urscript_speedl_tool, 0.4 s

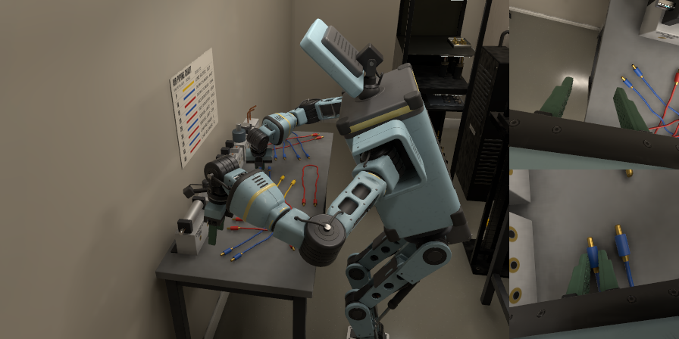R -11 901 1644, 2 91 42, 100 0 -5, 13. L -138 727 958, -16 99 4, 24 0 97, 60. Base. Camera 916, -2 48 88, 100 4 0

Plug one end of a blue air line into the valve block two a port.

speedl(in_tool([0.028, 0.000, -0.063, 0.11, -0.01, -0.22]), a=5) # right
rq_move(255) # right
speedl(in_tool([0.000, 0.000, 0.000, 0.00, 0.00, 0.00]), a=5) # left
rq_move(116) # left
set_base([0.000, 0.000, 0.000])
